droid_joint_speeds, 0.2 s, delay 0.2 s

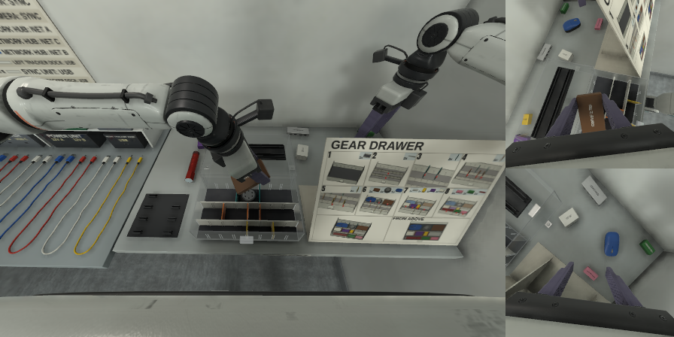R joints 94 51 -87 77 89 -92 -7, 554 -356 168, 7 0 -100, 54 -84 4, 78. L joints 93 30 -92 120 75 -67 25, 420 -17 159, 28 -37 -89, -91 -39 -12, 58. Torso joints 394. Base. Head 0 52. Camera 145 0 516, 62 0 -79, 0 -100 0

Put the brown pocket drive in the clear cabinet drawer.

[0.00, 0.00, 0.00, 0.00, 0.00, 0.00, 0.00, 0.39, -0.12, -0.21, -0.06, 0.00, -0.46, 0.22, -0.13, 0.64, 0.000, 0.000, 0.000, 0.00, 0.00, 0.00]
